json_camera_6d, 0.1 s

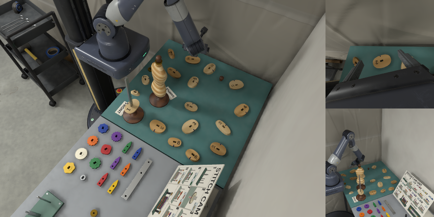R 176 -318 1221, 15 -20 97, 97 20 -11, 102. Base. Camera 986, 1 -53 -85
{"arm": {"position": [0.176, -0.318, 1.221], "rotation": [0.168, -0.959, -0.228, 0.974, 0.197, -0.111], "gripper": 0.102}, "base": [0.000, 0.000, 0.000]}

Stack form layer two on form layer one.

{"arm": {"position": [0.174, -0.307, 1.264], "rotation": [0.116, -0.966, -0.229, 0.987, 0.137, -0.078], "gripper": 0.102}, "base": [0.000, 0.000, 0.000]}
